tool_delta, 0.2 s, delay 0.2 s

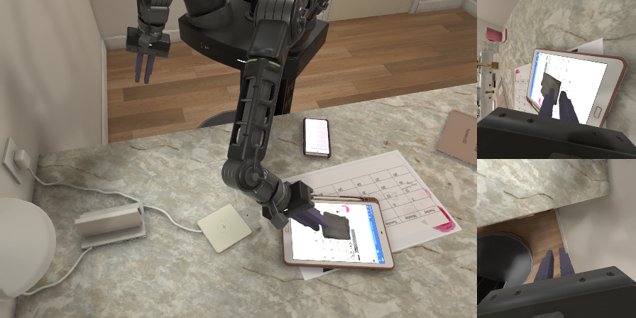R -273 637 845, -31 95 -3, -93 -31 -20, 14. L 206 736 422, 72 69 -3, -69 72 3, 14. Camera 774, 1 76 64, 100 -2 0

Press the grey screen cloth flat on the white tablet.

R500500500 L501498481478500500500
